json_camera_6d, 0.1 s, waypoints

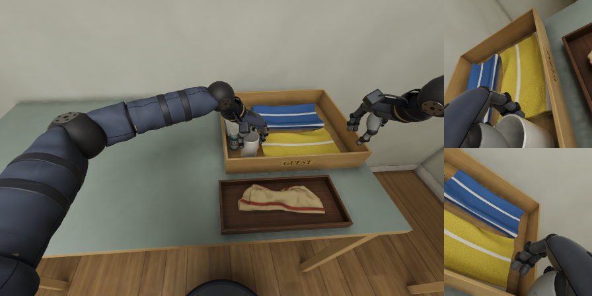R 387 -40 545, -1 66 75, 11 -74 66, 40, tips 15 20 124, 24 74 125, 7 75 125, -10 40 66, -21 39 59. L 97 -20 636, 0 66 75, -92 30 -26, 52, tips 15 -13 124, 24 -78 125, 7 -82 125, -10 -43 56, -22 -41 51. Base. Head 0 49. Camera 576, 0 -66 -75
{"right": {"position": [0.387, -0.040, 0.545], "rotation": [-0.993, -0.090, 0.072, 0.115, -0.744, 0.659], "gripper": 0.040, "thumb": [0.015, 0.020, 0.124], "index": [0.024, 0.074, 0.125], "middle": [0.007, 0.075, 0.125], "ring": [-0.010, 0.040, 0.066], "little": [-0.021, 0.039, 0.059]}, "left": {"position": [0.097, -0.020, 0.636], "rotation": [0.399, 0.687, -0.607, -0.917, 0.302, -0.260], "gripper": 0.052, "thumb": [0.015, -0.013, 0.124], "index": [0.024, -0.078, 0.125], "middle": [0.007, -0.082, 0.125], "ring": [-0.010, -0.043, 0.056], "little": [-0.022, -0.041, 0.051]}, "base": [0.000, 0.000, 0.000], "head": [-0.001, 0.850]}

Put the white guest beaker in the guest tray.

{"right": {"position": [0.386, -0.040, 0.545], "rotation": [-0.995, -0.078, 0.064, 0.101, -0.744, 0.661], "gripper": 0.039, "thumb": [0.015, 0.020, 0.124], "index": [0.024, 0.073, 0.125], "middle": [0.006, 0.074, 0.126], "ring": [-0.010, 0.040, 0.065], "little": [-0.021, 0.039, 0.059]}, "left": {"position": [0.098, -0.009, 0.648], "rotation": [0.408, 0.688, -0.600, -0.913, 0.308, -0.268], "gripper": 0.038, "thumb": [0.015, -0.027, 0.122], "index": [0.023, -0.075, 0.125], "middle": [0.007, -0.072, 0.123], "ring": [-0.011, -0.042, 0.056], "little": [-0.021, -0.041, 0.052]}, "base": [0.000, 0.000, 0.001], "head": [0.007, 0.847]}
